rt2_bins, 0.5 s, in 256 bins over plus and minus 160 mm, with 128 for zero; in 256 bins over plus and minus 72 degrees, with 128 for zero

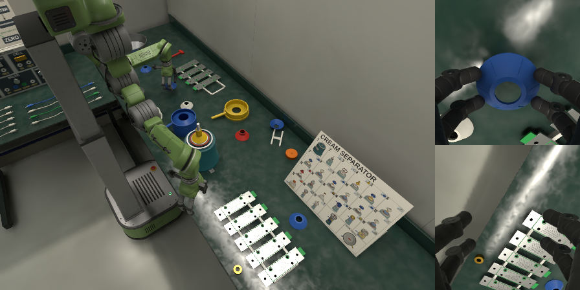R 97 -642 987, 0 0 -100, 86 51 0, 79, tips 19 -47 147, 18 48 147, -18 48 147, -18 -48 147. L 420 192 838, 0 0 -100, 72 70 0, 54, tips 19 35 139, 18 -36 140, -18 -35 140, -18 36 140. Base. Camera -102 -1126 1919, 35 54 -77, 83 -56 -2

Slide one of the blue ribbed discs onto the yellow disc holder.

0 128 128 128 128 128 128 96 128 128 128 128 128 128 128 128 128 128 128 128 141 72 130 128 128 117 174 128 128 128 128 128 128 128 128 128 128 128 128 128 128 128
